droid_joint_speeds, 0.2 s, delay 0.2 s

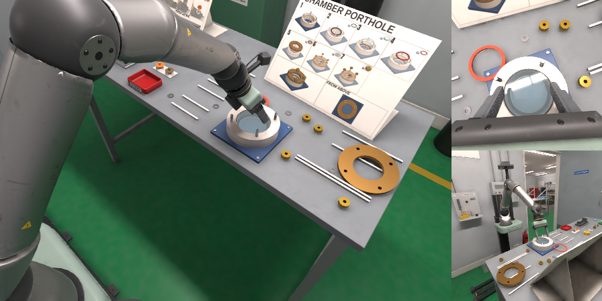R joints 6 35 13 94 -37 27 -132, 697 2 84, 49 -13 -86, -26 -97 0, 77. Torso joints 505. Base. Camera 174 -328 621, 50 41 -76, 66 -75 2

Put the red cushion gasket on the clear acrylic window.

[-0.27, 0.62, 0.09, -1.20, 0.08, 0.82, -0.18, 0.54, 0.000, 0.000, 0.000, 0.00]
